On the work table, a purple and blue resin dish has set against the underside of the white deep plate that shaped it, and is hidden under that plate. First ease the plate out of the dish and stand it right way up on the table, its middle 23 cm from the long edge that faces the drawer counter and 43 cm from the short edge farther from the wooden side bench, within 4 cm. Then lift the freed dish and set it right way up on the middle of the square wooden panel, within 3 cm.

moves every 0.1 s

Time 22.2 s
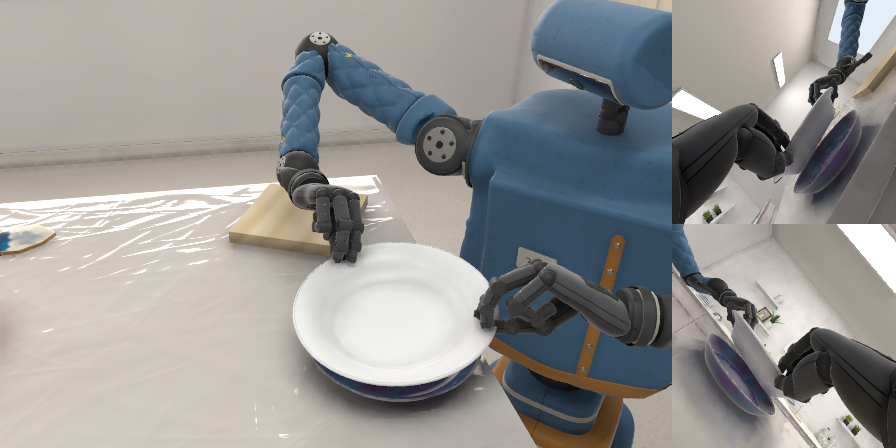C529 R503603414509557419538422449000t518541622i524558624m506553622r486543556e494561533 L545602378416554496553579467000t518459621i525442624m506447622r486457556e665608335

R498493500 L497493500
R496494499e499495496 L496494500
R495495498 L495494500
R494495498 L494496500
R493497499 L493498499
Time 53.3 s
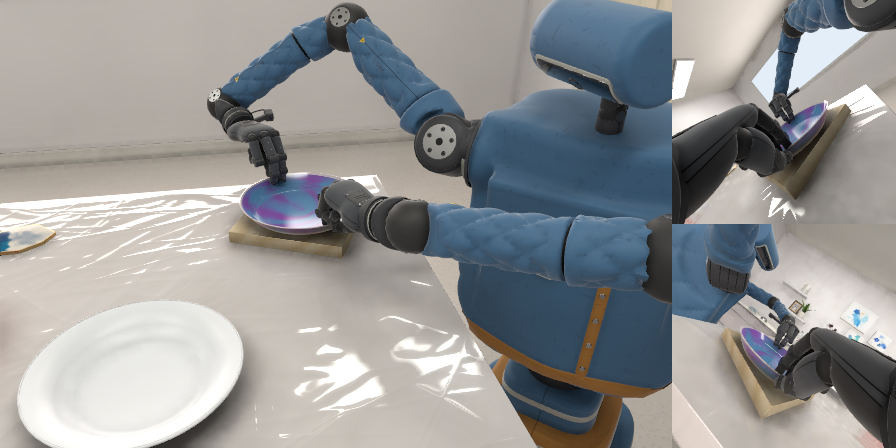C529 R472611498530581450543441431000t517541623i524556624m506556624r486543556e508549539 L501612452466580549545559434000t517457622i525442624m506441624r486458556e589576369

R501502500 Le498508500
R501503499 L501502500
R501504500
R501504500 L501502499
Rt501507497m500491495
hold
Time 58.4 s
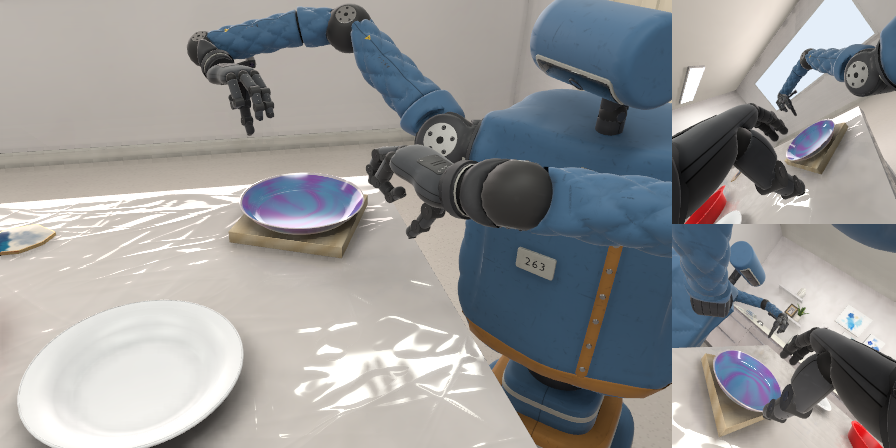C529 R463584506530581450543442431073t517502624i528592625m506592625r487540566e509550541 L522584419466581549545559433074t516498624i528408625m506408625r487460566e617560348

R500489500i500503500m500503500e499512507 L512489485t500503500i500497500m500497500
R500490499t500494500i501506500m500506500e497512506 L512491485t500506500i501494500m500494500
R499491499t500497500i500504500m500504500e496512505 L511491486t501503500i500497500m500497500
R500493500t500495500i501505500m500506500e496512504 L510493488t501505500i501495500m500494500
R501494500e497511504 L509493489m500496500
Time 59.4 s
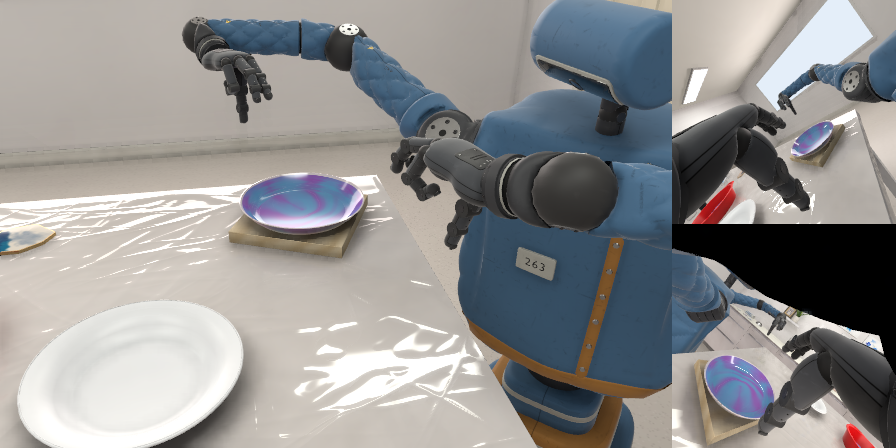C529 R462578506530581450543442431096t517488622i529606623m506606625r487540566e508560546 L529578407466581549545559433096t517512622i529395624m506394625r487460566e627559344

hold
Li500499500
hold
R501499500
R499499499500501501500
R497498498500503501500
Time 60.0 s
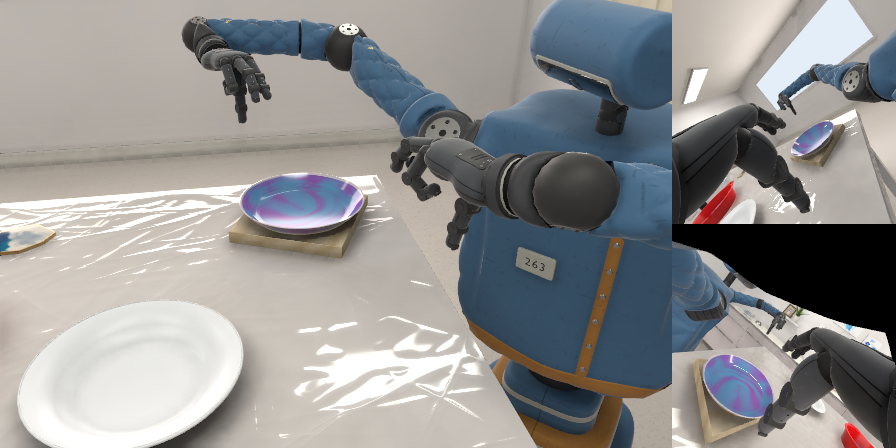C529 R461578505529581450542442430096t517487622i529606623m506607625r487540566e508560546 L529578407466581549545559433096t517513622i529395624m506393625r487460566e627559344

R493499495499505501500
R490500493499508503500
R487501492499510504500
R484500492499511504500
R480499491499513504500
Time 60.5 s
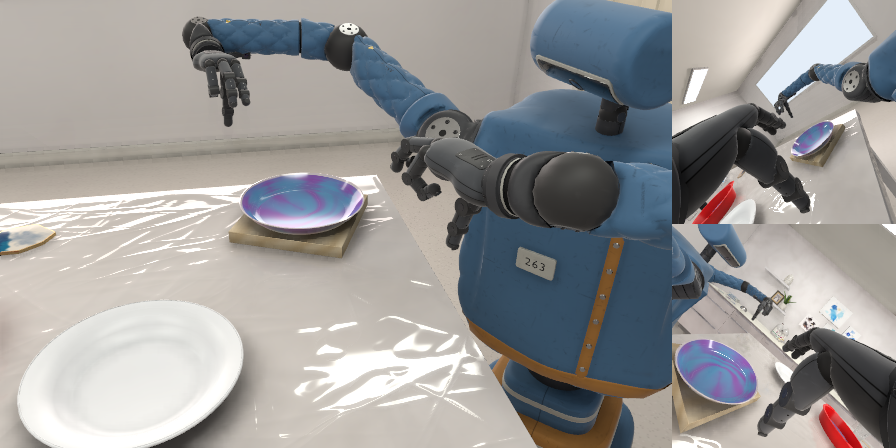C529 R452579501515582444532443425096t517487622i529606623m506607625r487540566e508560546 L530578407466581549545559433096t517513622i529395624m506393625r487460566e627559344

R477499490499514504500
R477498492499513504500
R477498494499513505500
R478499496499513505500
R480499497499512504500
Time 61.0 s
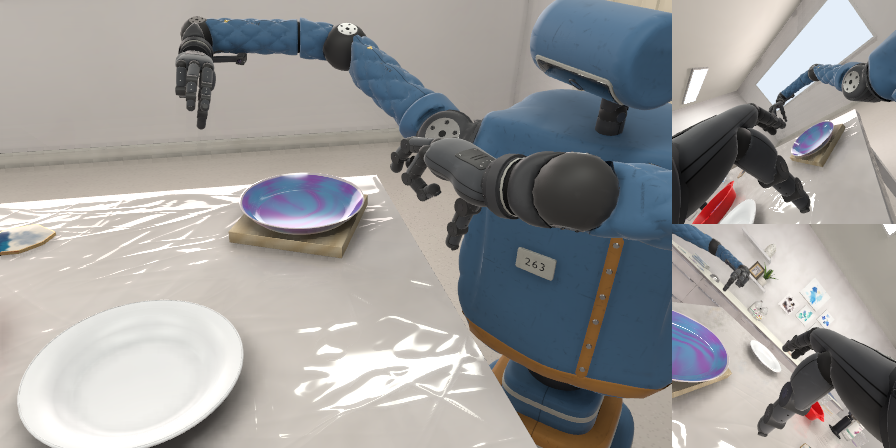C529 R438579497495581442517444419096t517487622i529606623m506607625r487540566e508559545 L529578407466581549545559433096t517513622i529395624m506393625r487460566e627559344

R483498498499511504500
R486498498499509503500
R491498499499506502500
R495498500499504502500
hold
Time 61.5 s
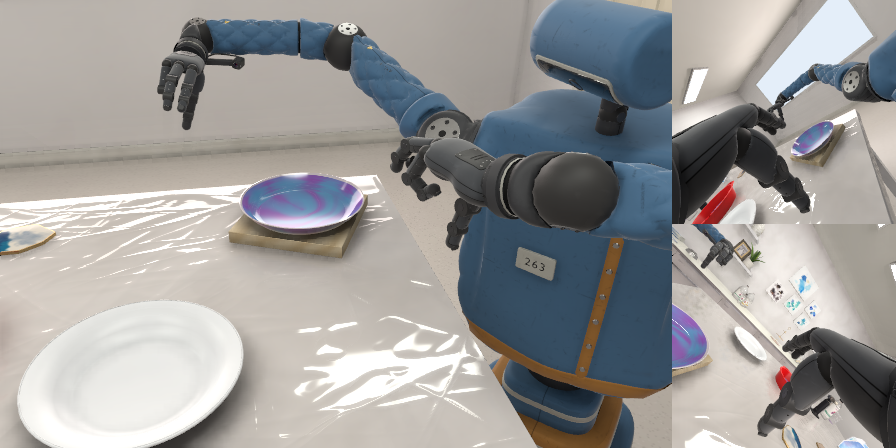C529 R431579496484580442509443419096t517487622i529606623m506607625r487540566e508559545 L529578407466581549545559433096t517513622i529395624m506393625r487460566e627559344

R501498501
hold
hold
hold
hold
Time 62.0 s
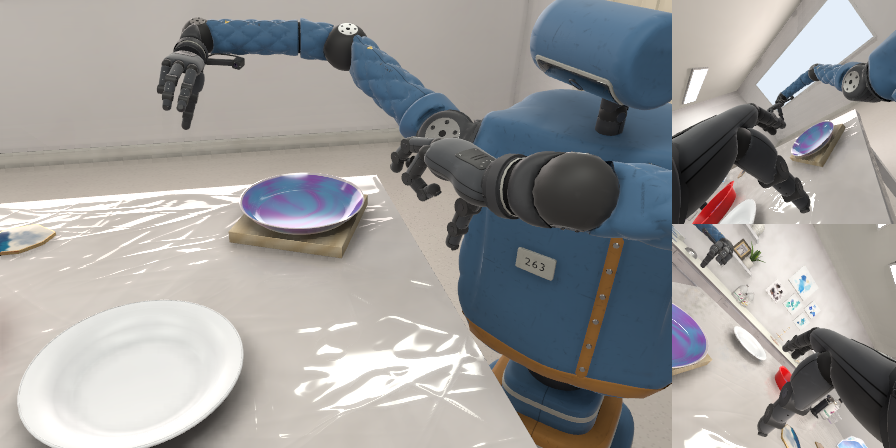C529 R431579497484580442509443419096t517487622i529606623m506607625r487540566e508559545 L529578407466581549545559433096t517513622i529395624m506393625r487460566e627559344

R502498500
hold
hold
hold
hold
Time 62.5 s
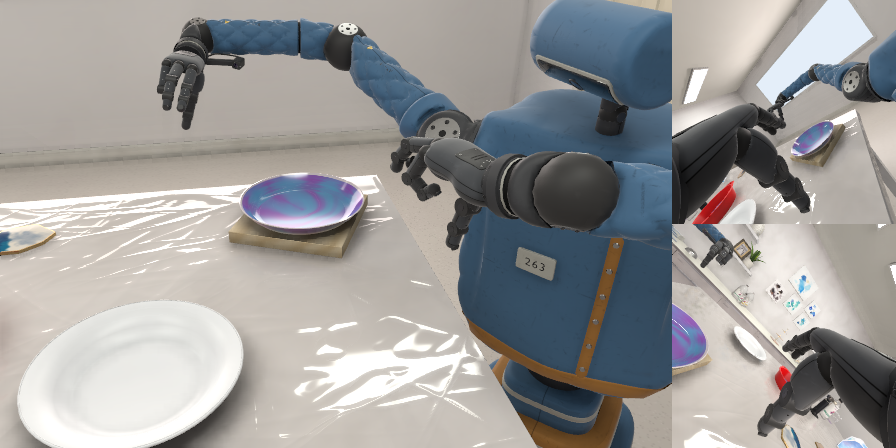C529 R431579496484580442509443419096t517487622i529606623m506607625r487540566e508559545 L529578407466581549545559433096t517513622i529395624m506393625r487460566e627559344

done
